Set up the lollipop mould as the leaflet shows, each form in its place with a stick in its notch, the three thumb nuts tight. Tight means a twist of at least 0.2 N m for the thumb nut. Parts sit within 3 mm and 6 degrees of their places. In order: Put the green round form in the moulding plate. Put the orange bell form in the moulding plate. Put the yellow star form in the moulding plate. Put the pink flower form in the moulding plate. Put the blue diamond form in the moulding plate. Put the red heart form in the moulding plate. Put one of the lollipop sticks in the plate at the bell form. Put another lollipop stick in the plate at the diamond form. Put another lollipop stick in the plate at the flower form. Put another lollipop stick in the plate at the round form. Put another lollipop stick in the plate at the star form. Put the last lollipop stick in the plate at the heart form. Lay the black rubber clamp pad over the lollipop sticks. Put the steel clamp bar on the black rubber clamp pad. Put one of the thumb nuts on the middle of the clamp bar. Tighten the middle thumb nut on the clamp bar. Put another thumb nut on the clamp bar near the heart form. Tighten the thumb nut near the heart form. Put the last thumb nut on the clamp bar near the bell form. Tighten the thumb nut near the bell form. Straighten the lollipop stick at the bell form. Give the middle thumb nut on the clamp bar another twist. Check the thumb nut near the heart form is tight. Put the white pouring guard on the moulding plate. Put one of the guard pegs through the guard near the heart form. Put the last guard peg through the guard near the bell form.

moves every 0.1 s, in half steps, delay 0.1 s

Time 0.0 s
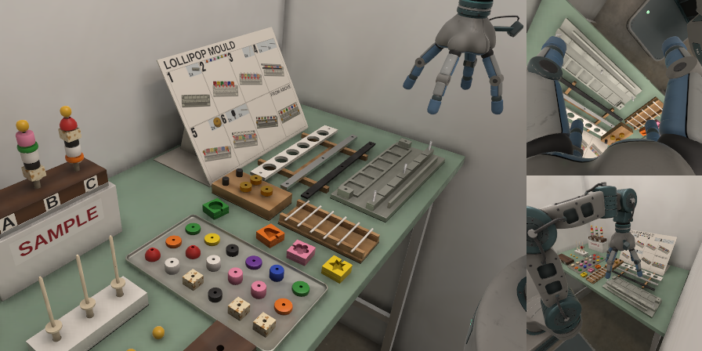C531 R602585478500600500436500423161t500407658i593500658m500593658r407500658e647532423

hold
Ri503500499r497500499
Ri511500495r489500495
Ri518500490r482500490
Ri523500486r477500486
Ri515500490r485500490
Ri514500490r486500490
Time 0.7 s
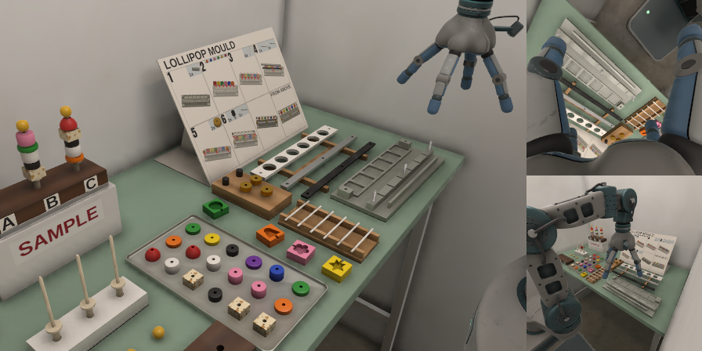C531 R602585478500600500436500423161t500407658i613500647m500593658r387500647e647532423

Ri509500492r491500492
hold
hold
R496500504500502500500
R487502509501504501500
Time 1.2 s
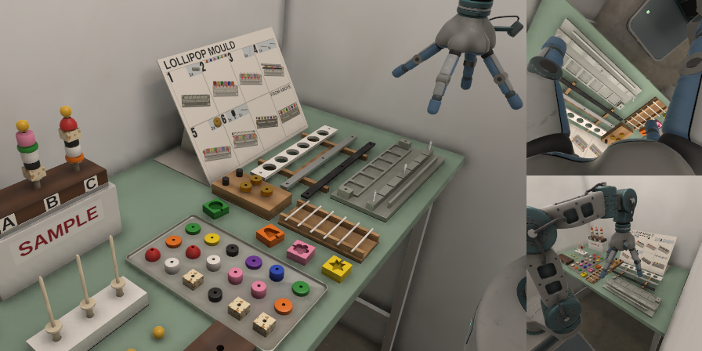C531 R602585478500600500436500423161t500407658i624500638m500593658r376500638e647532423

R477504516501508504500
R471504521503510506500e480504532
R466506523504512507500
R453510529505516509500e457528545
R436514539505522512500
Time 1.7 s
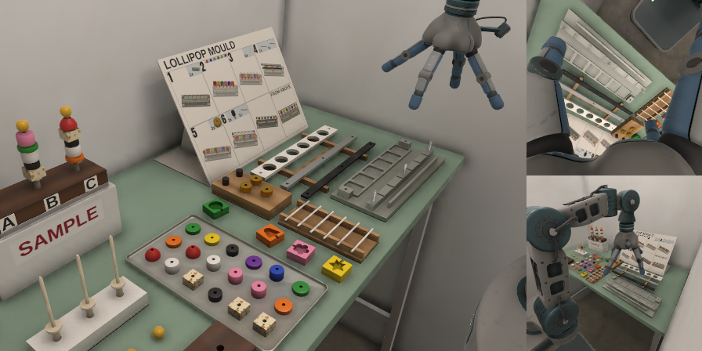C531 R593586484495600503428498430161t500407658i624500638m500593658r376500638e640535431

R424516547506526513500
R421516553508528515500
R420514554506528516500
R422514554506528516500
R421514556509528516500
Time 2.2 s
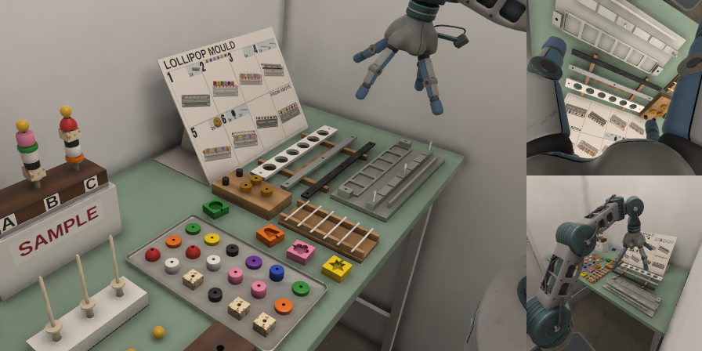C531 R572591498484598510414491450161t500407658i624500638m500593658r376500638e622548443

R421512553509528516500
R421510553509528516500
R421512553508528515500
R421512553508528515500
R420512554509528516500
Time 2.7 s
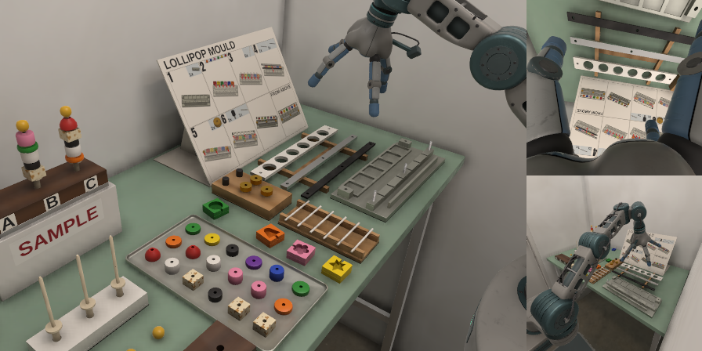C531 R551594512476595522405482473161t500407658i624500638m500593658r376500638e605560452

R421510556509528516500e423548532
R420510554508528517500
R418512553508528515500
R423512552508528515500
R431510546509524513500e451536515
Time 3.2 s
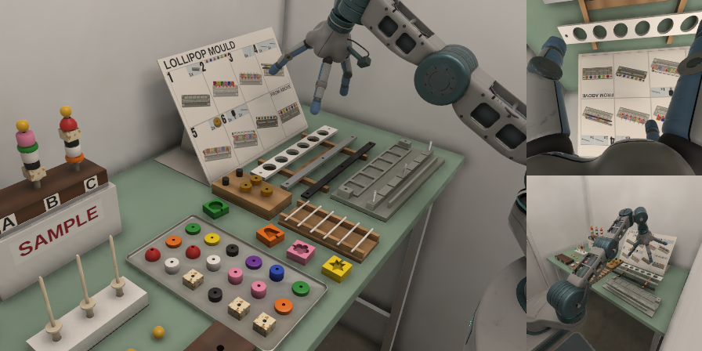C531 R530598526471589534405470497161t500407658i624500638m500593658r376500638e585571460

R443508538508520512500
R460502528505514509500e480516508
R471502518504510507500
R485500511
R494498505
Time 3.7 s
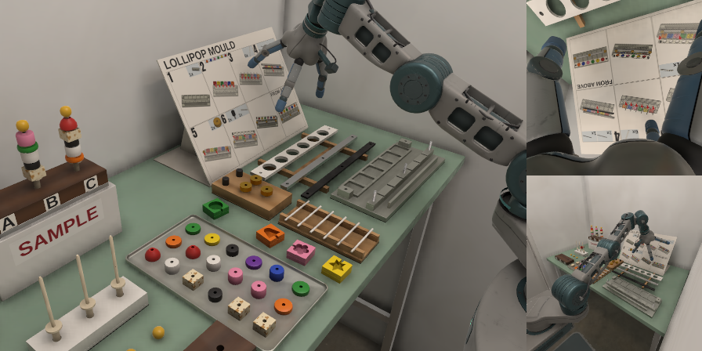C531 R520599532470586541407464507161t500407658i624500638m500593658r376500638e579574461

hold
hold
R495500491e506496495
R487500482500496500500
R479500471499494499500e503490486
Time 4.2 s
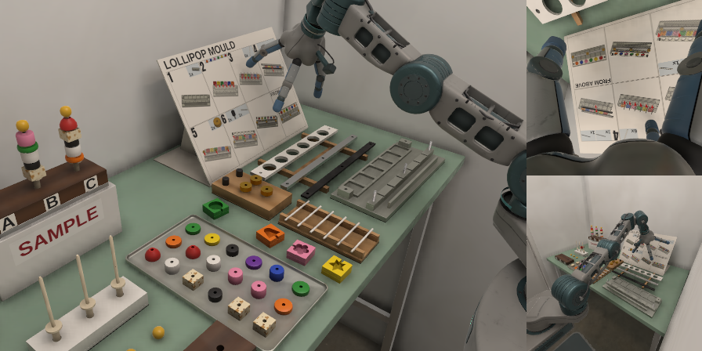C531 R518599531469586541407464506161t500407658i624500638m500593658r376500638e579574460

R469502460499492499500e504486480
R459502443499490499500
R452502433497486497500
R445504428497486497500
R444504427496486498500
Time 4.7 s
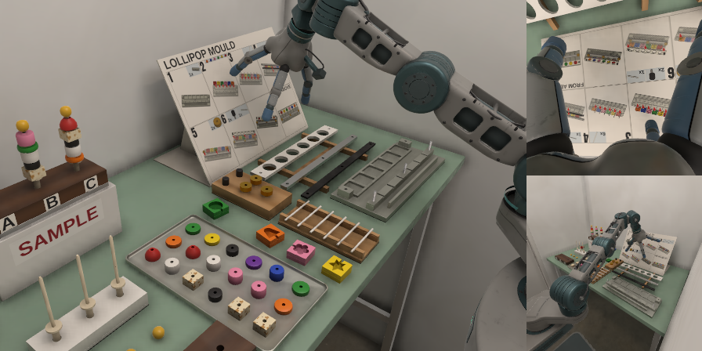C531 R508600518467587537406466498161t500407658i624500638m500593658r376500638e578571455

R445504425496486498500
R448502431497486497500
R456500440497488497500
R464500452497490497500
R476502468
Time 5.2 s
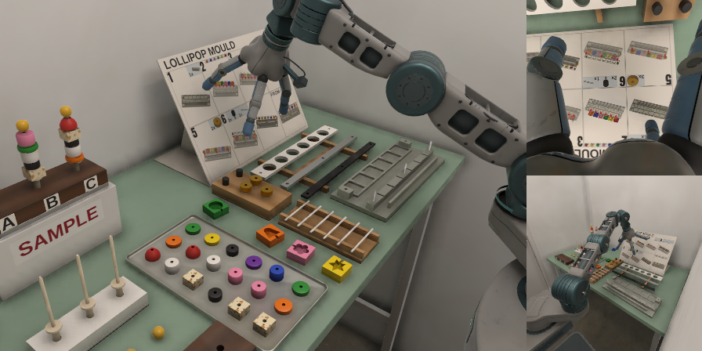C531 R494601499466589530406468487161t500407658i624500638m500593658r376500638e571569446

R484502479500496500500
hold
hold
R500500500
hold
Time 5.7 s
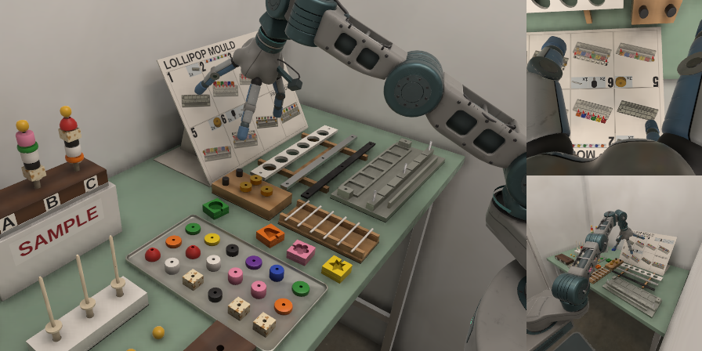C531 R492601496465589529406468486161t500407658i624500638m500593658r376500638e570569445

R499500499
R497502494497504500500
R498504486494508497500
R494506473493514495500
R489508461490520495500
R487512450486524494500
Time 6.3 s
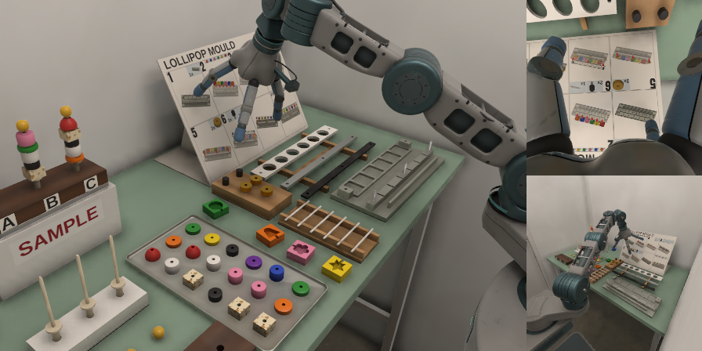C531 R491602493468590528405469492161t500407658i624500638m500593658r376500638e568567443

R486514443483528491500
R484516438483532491500
R485516436483532491500
R486516437483532491500
R486516440483530491500
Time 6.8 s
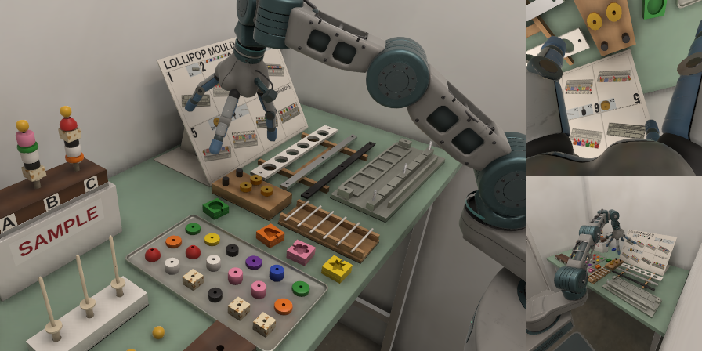C531 R488606476482596520406478525161t500407658i624500638m500593658r376500638e555559431

R486514446486526491500
R488512451486524491500e471478445
R491512451486524494500e494472452
R496512457489520497500e508478473
R499504482
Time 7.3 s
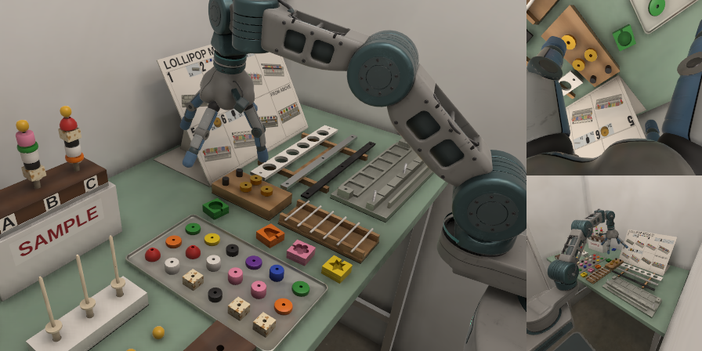C531 R485610461493599510413489549161t500407658i624500638m500593658r376500638e550553419

hold
hold
hold
hold
hold
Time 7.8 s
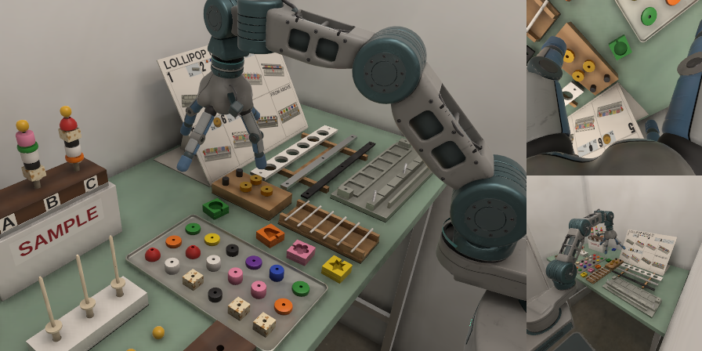C531 R485610460494599509415490551161t500407658i624500638m500593658r376500638e550553419

hold
Re504492502
R500502500e508480503
Re510470505
Re508466506
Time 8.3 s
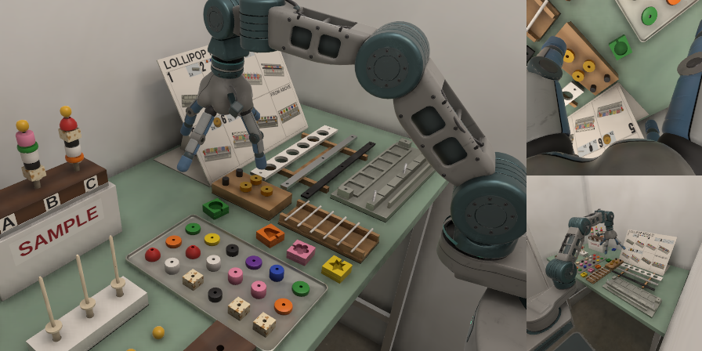C531 R485611460494599509415490551161t500407658i624500638m500593658r376500638e551551419

Re505462506
Re504462504
R500498500e503462503
Re501468504
Re500474503
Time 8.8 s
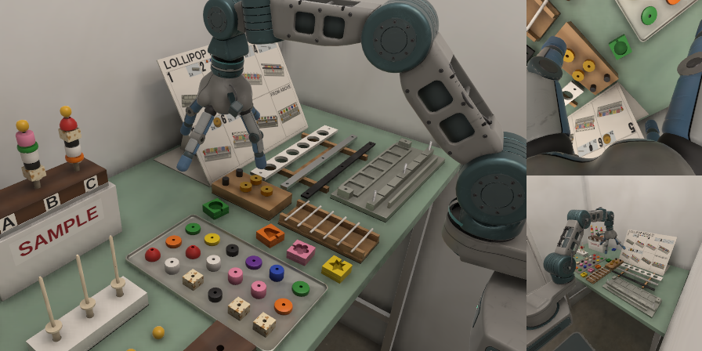C531 R485610460494599509415490551161t500407658i624500638m500593658r376500638e552540421

hold
hold
hold
hold
hold
R499510493500506497500
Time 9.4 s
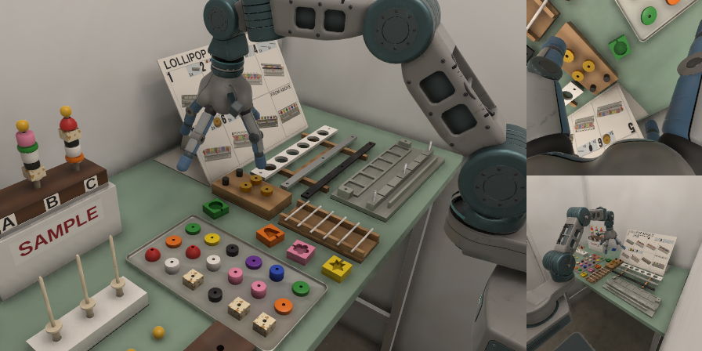C531 R485610460493599509415490551161t500407658i624500638m500593658r376500638e552538421

R491534476498522491500
R484560455495538486500e457534491
R485568448496542484500
R493550463498530489500
R498522480
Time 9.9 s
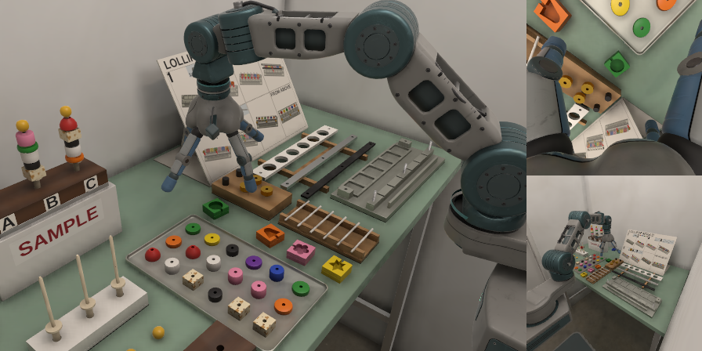C531 R482622451505600506430499572161t500407658i624500638m500593658r376500638e543546418

R499504496500502500500
R501500501
hold
R500500500500500500500t500506500m500494500
R500504500t500512500m500488500
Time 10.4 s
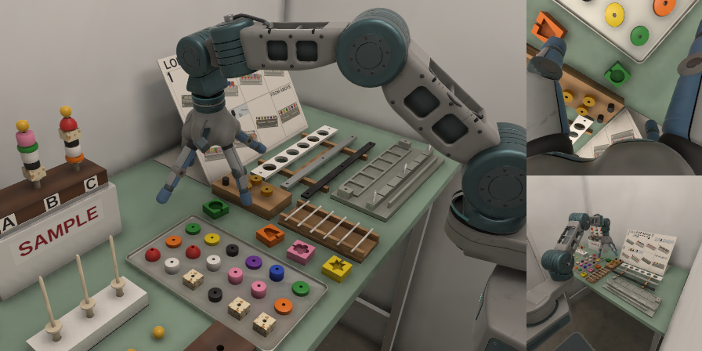C531 R482624450506600506432500574161t500408658i624500638m500592658r376500638e543546417

R499512501t500511500
R499522501501500499500t500511500m500489500
R499530501t500511500m500489500
R497532500t500511500m500489500
R497530503t500511500m500489500
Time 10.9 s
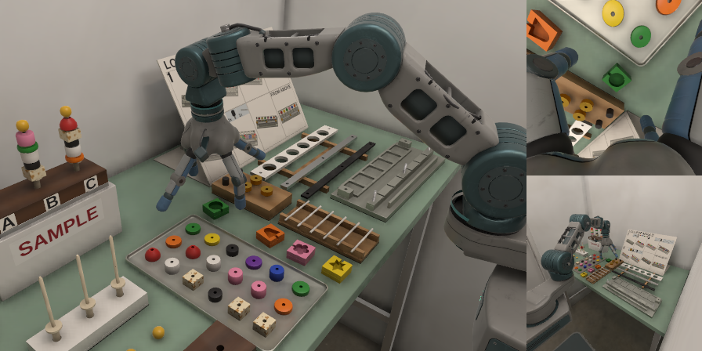C531 R482630450507600507433500574128t500427658i624500638m500574658r376500638e541549418

R499528501501500499500t500511500m500490500
R499526501t500511500m500489500
R499524499t500511500m500489500
R500522500t500511500m500489500
R499518501t500512500m500489500
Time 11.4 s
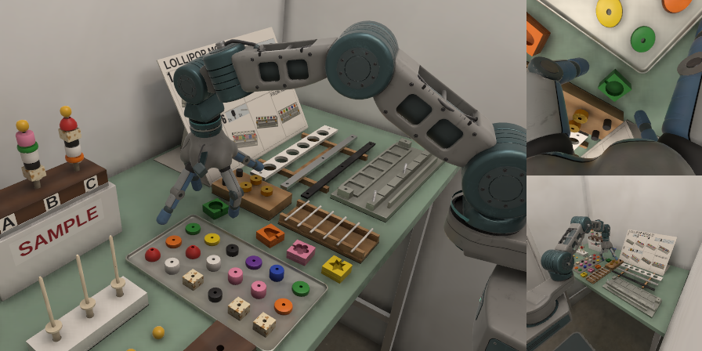C531 R481637450508599507433500574095t500444658i624500638m500559658r376500638e539552418

R500514500t500512500m500488500
R501510501t500513499m500488499
R501506501t500506499m500487499
Rt500506500m500494500
R500502500m500495500
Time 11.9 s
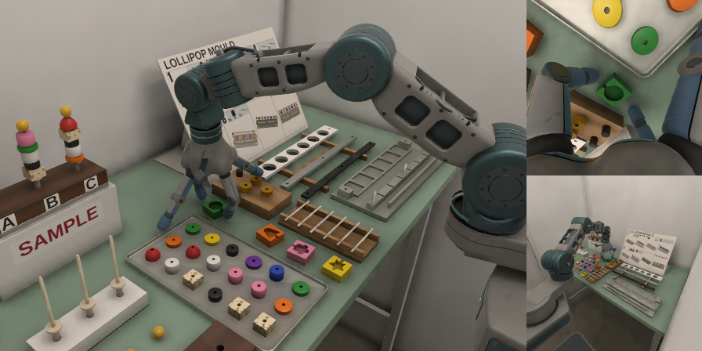C531 R481640450508599507433500574065t500459657i624500638m500543657r376500638e539552418

Rt500502500m500497500
Rt500508498i498500502m500487497r502500502
R500498500t500502499i499500500m500497499r501500500
R500492500499500501500t500499500m500500501
R500484500497500503500t500496501i501500499m500504501r499500499
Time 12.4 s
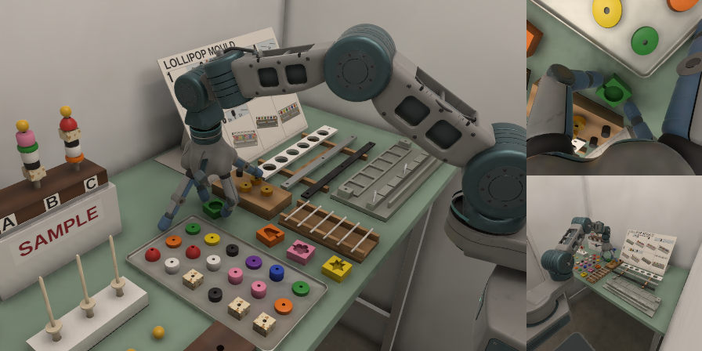C531 R481639450507599507432500574053t500464657i623500639m500536657r377500639e539552419

R501474501494500505500
R503466503493500507500
R503464503493502507500
R501464501494500508500
R501472499
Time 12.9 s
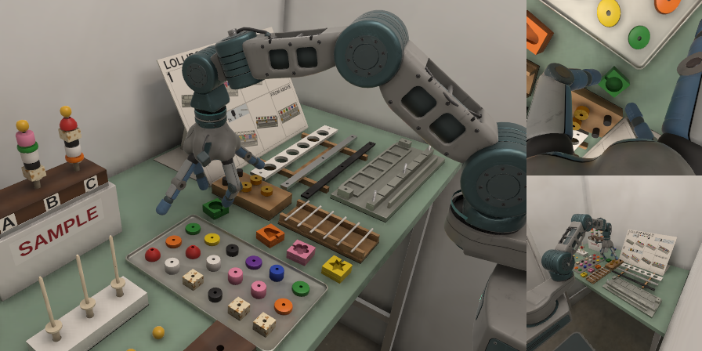C531 R481631450502600502433500574058t500462657i624500638m500538657r376500638e544546421

R501482501497500503500
R500492500
hold
hold
hold
Ri504500496r499500499
